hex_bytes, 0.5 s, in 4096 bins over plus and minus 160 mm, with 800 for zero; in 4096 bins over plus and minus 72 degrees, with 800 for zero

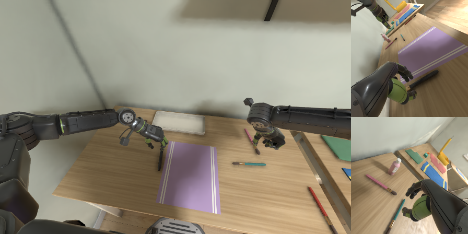R 373 493 313, 0 100 -1, 100 0 7, 31, tips 15 24 124, 24 69 125, 6 70 125, -10 40 66, -21 40 60. L -90 567 340, 1 100 -1, -100 1 4, 31, tips 14 -24 125, 23 -70 126, 6 -70 125, -10 -40 66, -21 -39 60. Base. Camera 1431, 0 72 69, 100 0 0

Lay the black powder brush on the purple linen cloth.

7FA812805800800800AD280080080080080080080080080080080080080080080080F758A237FF800839ABE800800800800800800800800800800800800800800800800800800
